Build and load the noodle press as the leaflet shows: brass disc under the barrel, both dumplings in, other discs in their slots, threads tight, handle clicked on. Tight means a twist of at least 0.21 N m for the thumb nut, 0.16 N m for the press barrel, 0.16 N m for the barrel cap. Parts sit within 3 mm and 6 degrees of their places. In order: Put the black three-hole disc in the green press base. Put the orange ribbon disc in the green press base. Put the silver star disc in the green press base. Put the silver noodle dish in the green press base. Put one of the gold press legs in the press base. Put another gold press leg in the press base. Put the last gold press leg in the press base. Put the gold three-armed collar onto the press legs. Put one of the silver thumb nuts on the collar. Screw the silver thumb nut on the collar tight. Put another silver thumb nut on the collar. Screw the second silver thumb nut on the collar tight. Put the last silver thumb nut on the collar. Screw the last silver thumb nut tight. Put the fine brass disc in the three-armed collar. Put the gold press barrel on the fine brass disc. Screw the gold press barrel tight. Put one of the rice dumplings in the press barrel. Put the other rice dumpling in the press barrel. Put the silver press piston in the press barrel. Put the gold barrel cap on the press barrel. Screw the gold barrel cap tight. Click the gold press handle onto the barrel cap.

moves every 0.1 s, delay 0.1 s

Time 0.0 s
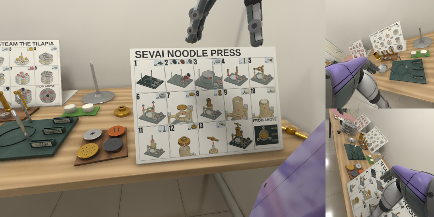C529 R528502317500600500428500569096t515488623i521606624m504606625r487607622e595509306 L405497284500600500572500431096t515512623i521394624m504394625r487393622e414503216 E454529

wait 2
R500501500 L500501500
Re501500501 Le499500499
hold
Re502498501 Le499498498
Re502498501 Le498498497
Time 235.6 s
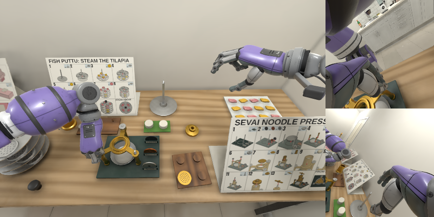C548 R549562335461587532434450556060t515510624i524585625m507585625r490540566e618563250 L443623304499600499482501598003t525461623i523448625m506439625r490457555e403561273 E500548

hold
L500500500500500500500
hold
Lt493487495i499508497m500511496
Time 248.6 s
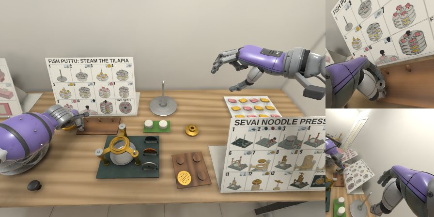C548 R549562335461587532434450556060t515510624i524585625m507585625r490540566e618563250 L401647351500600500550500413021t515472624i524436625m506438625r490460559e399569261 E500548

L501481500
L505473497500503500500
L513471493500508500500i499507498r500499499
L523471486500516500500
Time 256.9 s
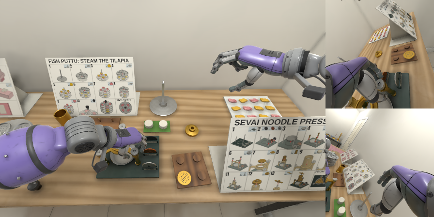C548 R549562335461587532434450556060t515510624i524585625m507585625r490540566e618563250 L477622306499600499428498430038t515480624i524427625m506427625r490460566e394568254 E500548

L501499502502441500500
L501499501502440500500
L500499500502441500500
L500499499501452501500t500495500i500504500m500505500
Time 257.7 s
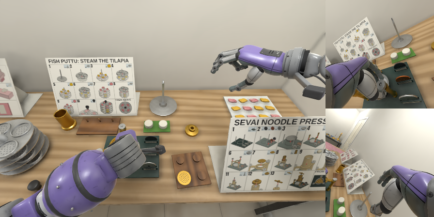C548 R549562335461587532434450556060t515510624i524585625m507585625r490540566e618563250 L477622306500600500536500407025t515473624i524433625m506433625r490460566e422595249 E500548

L500500501500533500500t504464484i498518494m500517493r500500497e462477500
L500500501500550500500t504466485m500515494r500500497
L500500501500557500500t504466485r500500497
L501500500499558499500r500500497
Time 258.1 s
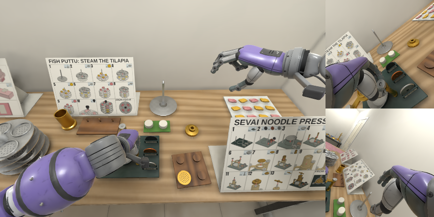C548 R549562335461587532434450556060t515510624i524585625m507585625r490540566e618563250 L477622306499600500486500401019t516470624i524435624m507436624r490460562e410587249 E500548

L501501500499559499500r500500497
L501501499499557499500r500499497e476457519
L501500499499554498500e486458529
L500501499499551498500e495462534
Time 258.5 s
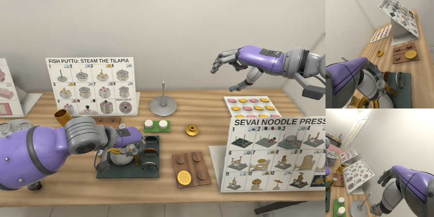C548 R549563335461587532434450556060t515510624i524585625m507585625r490540566e618563250 L477622306498600500417498444019t515470624i524435624m507436624r490459558e395569254 E500548

L500501500499549499500i498515495r500499498
L500501500499549500500t506468486m499514494
L500501499499551500500
L500501499499556500500
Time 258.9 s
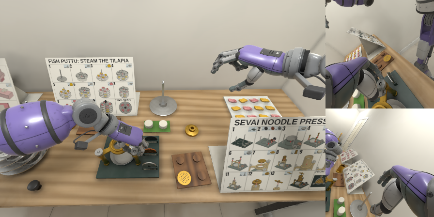C548 R549562335461587532434450556060t515510624i524585625m507585625r490540566e618563250 L477622307499600501401499511019t515470624i525435625m507436624r490458556e396559266 E500548

L500501498499558500500t505469487i497515495r500499500
L500501498499559500500e540500536
L500501498499559501500
L500501498500558501500m499513495e541492533
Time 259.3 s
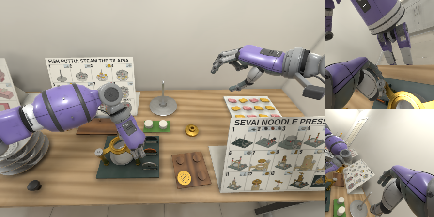C548 R549563335461587532434450556060t515510624i524585625m507585625r490540566e618563250 L478622307501600501441500581019t515470624i524435625m506436624r490457556e409560280 E500548

L499501498500541501500
L499501498500520501500
L499501499500505501500
hold
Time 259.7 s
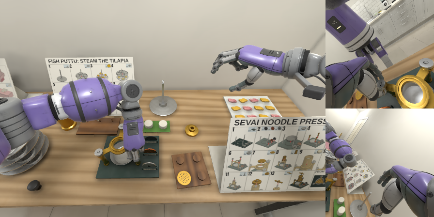C548 R549563335461587532434450556060t515510624i524585625m507585625r490540566e618563249 L478622306501600500485500599019t516470624i524435625m506437624r490457556e421558289 E500548

L500500500500500500500
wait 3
Lt503470487i498515495
L500500500
hold
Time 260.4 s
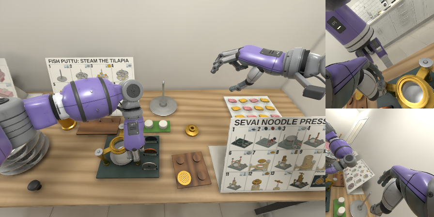C548 R549562335461587532434450556060t515510624i524585625m507585625r490540566e618563250 L478622307501600500485500599019t516470624i524435625m506437624r490457556e421558290 E500548

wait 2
L499500499t501481494i498509498m500508497
L498501498500499501500t500497500i500502500m500501500
Lt500501500i500499500m500499500
L499501499500495501500t501501500i500498500m500498500
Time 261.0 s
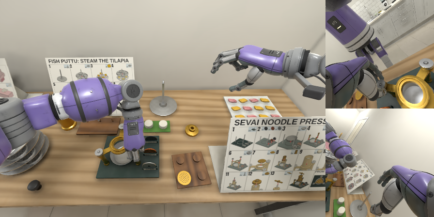C548 R549562335461587532434450556060t515510624i524585625m507585625r490540566e618563250 L478622306500600500484500599022t516472624i524435625m506436625r490457556e421558289 E500548

L499501499500476500500t501501499i500497500m500498500
L499500499500455500500i500497500m500498500
L498500499500444500500t500506500i500494500m500494500r500501503e460501471
L499500500500442500500t499507500r500501505
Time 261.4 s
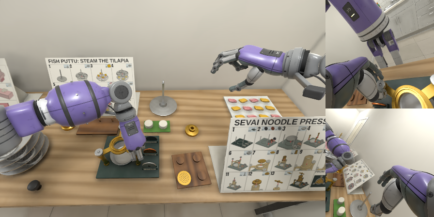C548 R549562335461587532434450556060t515510624i524585625m507585625r490540566e618563249 L477622306499600500444499583027t516474624i524431625m506433624r490457556e415559285 E500548

L500500500501441499500t499505500m501495500r500501505
L500500500501441499500t499502500r500501505
L500499500501445499500t500500501m500499501r500501505
L501499500500446499500r500501504e479508464
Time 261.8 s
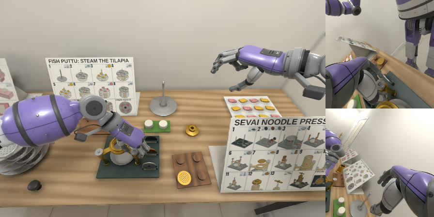C548 R549562335461586532434450556060t515510624i524585625m507585625r490540566e618563250 L477622306498600500400498505038t515480624i524427625m506427625r490459564e397558268 E500548

L502499499501447499500r500501502e489524461
L501500499501447499500e499537458
L500500500501445499500i499500500e509542462
L500500501501443500500
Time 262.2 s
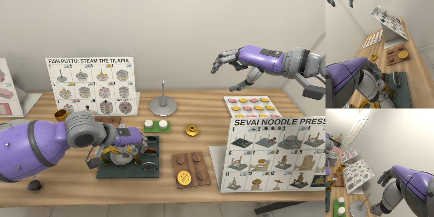C548 R549562335461586532434450556060t515510624i524585625m507585625r490540566e618563250 L477622306499600498424498435038t515480625i524427625m506427625r490460566e396571252 E500548

L500499502502441500500
L500498502502440500500
L500499501502440501500
L501499500501441501500t500499500m500501500
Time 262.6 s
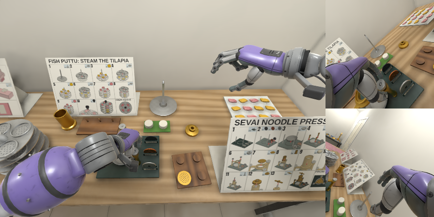C548 R549562335461587532434450556060t515510624i524585625m507585625r490540566e618563250 L477622306501600499487499401038t515480625i523427625m506427625r490460566e405584247 E500548

L501499500501455501500t500493500i500505501m500506500
Lt500489500i500511501m500510500
Lt500494500i500508500m500505500
L499500500t500500499i500506499m500505499
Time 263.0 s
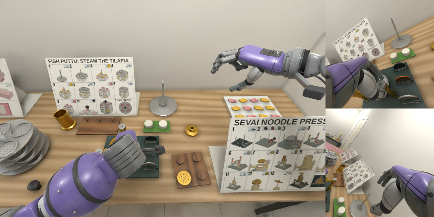C548 R549562335461587532434450556060t515510624i524585625m507585625r490540566e618563250 L477622306500600500536500407024t516473625i523434626m506434626r490460566e424597246 E500548

L499500500500515500500t500490497i500505498m500504498r500500499
L500500500500538500500t501478493i499509497m500508496r500500497e456476500
L500500499500553500500t502468488i498514495m500512494
L500500499499557500500t504464484i497517494m500515493r500500497
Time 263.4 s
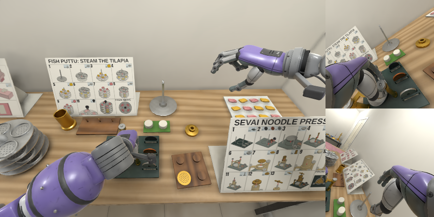C548 R549562335461587532434450556060t515510624i524585625m507585625r490540566e618563250 L477622306499600500502500400020t516472624i524436625m506437624r490460564e416592246 E500548

L500500500499559499500r500500497
L500500500499559499500t503466485
L500500499499557499500t503468487i498517494m499514494r500500497
L500500499499554499500t502471488i498516494m499513494e489466527
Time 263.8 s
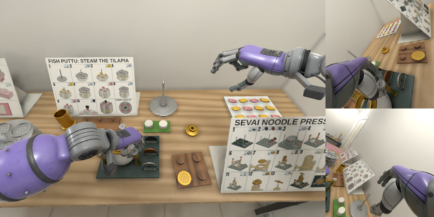C548 R549562335461587532434450556060t515510624i524585625m507585625r490540566e618563249 L477622306498600500421499439019t516470624i524436625m506437624r490460560e396571252 E500548

L500500499499552499500t502475491i498513496m499510496r500499497e498472531
L500500500499552499500t502478492i497512496e507478535
L500500500499553499500t502479493i497511497m500509497
L500500500499555500500t502480494r500499499
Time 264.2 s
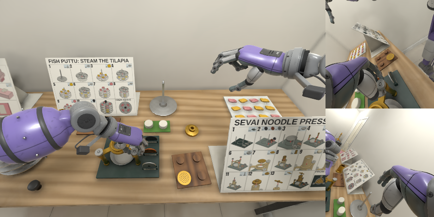C548 R549563335461587532434450556060t515510624i524585625m507585625r490540566e618563250 L477622307499600500400499508019t516470624i524435625m505436624r490459557e398562266 E500548

L501500499499558500500t502480493i498512496
L501500499500558500500t502479493r500499499
L500500499500559500500e539497537
L500500499500557501500t502476491i499513496m501510496r500499499
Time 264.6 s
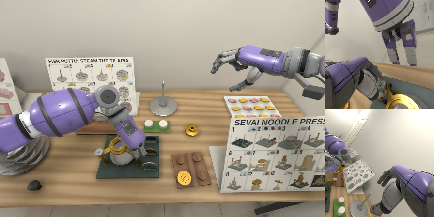C548 R549563335462587532434450556060t515510624i524585625m507585625r490540566e618563249 L478622306500600500440500580020t515471624i523436625m505437625r490458556e412563280 E500548

L500500499500552501500t502475491
L499500500500533501500
L499500500500512501500
hold
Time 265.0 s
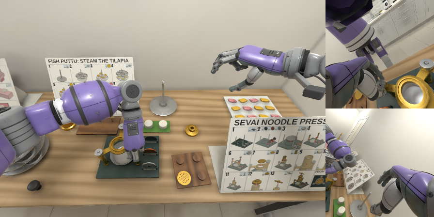C548 R549562335461587532434450556060t515510624i524585625m507585625r490540566e618563250 L478622306500600500485500599019t515471624i525436625m506436625r490457555e422562288 E500548

Lt503477492i497512496
Lt502483495i498508497m500507497
L499500499500499500500t501495499i500502499m500502499
L499500499500498500500t500501500i501500500m500499500
Lt500501500i500499500m500499500
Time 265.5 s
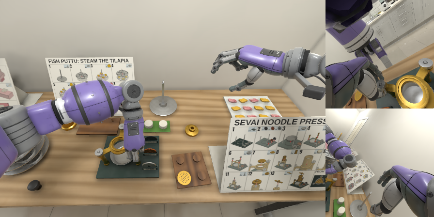C548 R549562335461587532434450556060t515510624i524585625m507585625r490540566e618563250 L478622306500600499485501599022t515473624i525436625m506436625r490457555e422562288 E500548

L499500500501493500500t500501500i500498500m500498500
L499501500501473500500t500501500i500497500m500498500
L499501500501453500500t501505500i500494500m500494500r500501502e468502478
L499500500500444500500t501507499i499493500m500493500r500502506
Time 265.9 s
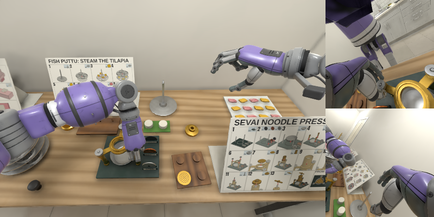C548 R549563335461587532434450556060t515510624i524585625m507585625r490540566e618563250 L477622306499600500461500592026t514474625i525433625m506433625r490457555e419563285 E500548

L500499500500441499500t500505500i499495500m500495500r500502508
L500500500500440499500t500502500r500502506
L500500500501442499500r500501504
L500500500501442500500t500499500r500500503
